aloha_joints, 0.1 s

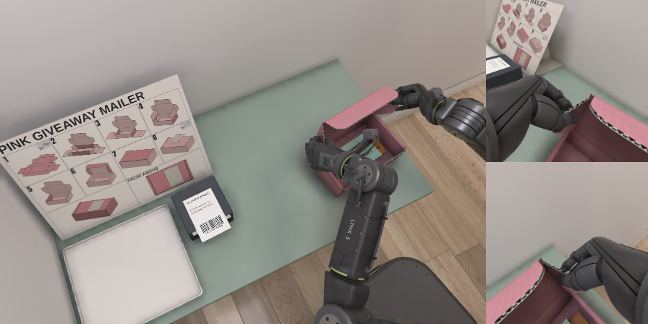R joints 17 12 -26 115 -12 -82 111, 567 -114 936, 63 50 -60, 48 -85 -20, 0, tips 12 34 105, 18 44 104, 0 46 106, -10 45 102, -24 41 92. L joints 29 27 -41 113 2 -79 116, 576 105 936, 52 -54 -66, -64 -76 11, 0, tips 13 -32 104, 17 -43 104, 4 -43 104, -11 -41 102, -23 -41 92. Torso joints 733. Base. Camera 333 495 1738, 34 -23 -91, -57 -82 0
[0.512, 0.475, -0.718, 1.975, 0.028, -1.372, 2.022, 0.00, 0.013, -0.032, 0.104, 0.017, -0.043, 0.104, 0.004, -0.043, 0.104, -0.011, -0.041, 0.102, -0.023, -0.041, 0.092, 0.299, 0.202, -0.452, 2.010, -0.215, -1.423, 1.932, 0.00, 0.012, 0.034, 0.105, 0.018, 0.044, 0.104, 0.000, 0.046, 0.106, -0.010, 0.045, 0.102, -0.024, 0.041, 0.092, 0.733, 0.000, 0.000, 0.000]

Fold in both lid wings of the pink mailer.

[0.342, 0.214, -0.514, 1.975, -0.194, -1.412, 1.927, 0.00, 0.016, -0.061, 0.090, 0.016, -0.029, 0.097, 0.004, -0.035, 0.101, -0.010, -0.037, 0.100, -0.023, -0.041, 0.092, 0.250, 0.090, -0.436, 1.985, -0.354, -1.403, 2.096, 0.00, 0.015, 0.066, 0.088, 0.017, 0.030, 0.097, 0.004, 0.032, 0.100, -0.010, 0.040, 0.100, -0.023, 0.040, 0.092, 0.733, 0.000, 0.000, 0.000]
